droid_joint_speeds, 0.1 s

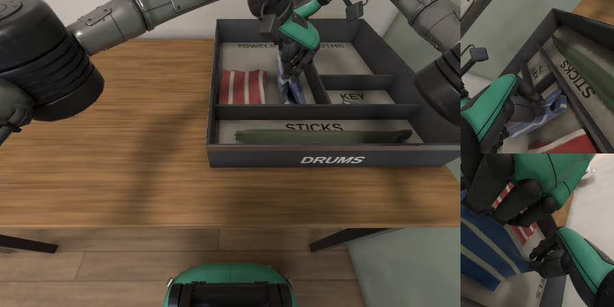R joints 101 18 -69 30 103 -75 -93, 745 -155 119, 39 -3 -92, -6 100 -6, 0, tips 16 37 125, 22 52 126, 5 52 126, -13 47 122, -28 49 109. L joints 104 3 -85 57 108 -58 -45, 602 -156 119, 17 -6 -98, 1 100 -6, 0, tips 15 -37 126, 24 -51 126, 4 -51 126, -13 -48 122, -28 -49 109. Torso joints 163. Base. Head 0 43. Camera 179 0 391, 56 0 -83, 0 -100 0

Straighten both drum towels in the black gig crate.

[0.09, 0.21, 0.04, 0.28, -0.07, -0.07, 0.11, 1.00, 0.000, 0.000, 0.000, 0.000, 0.000, 0.000, 0.000, 0.000, 0.000, 0.000, 0.000, 0.000, 0.000, 0.000, 0.000, 0.13, -0.04, 0.05, 0.08, -0.11, 0.09, 0.15, 1.00, 0.000, 0.000, 0.000, 0.000, 0.000, 0.000, 0.000, 0.000, 0.000, 0.000, 0.000, 0.000, 0.000, 0.000, 0.000, 0.001, 0.000, 0.000, 0.00, 0.00, 0.00]
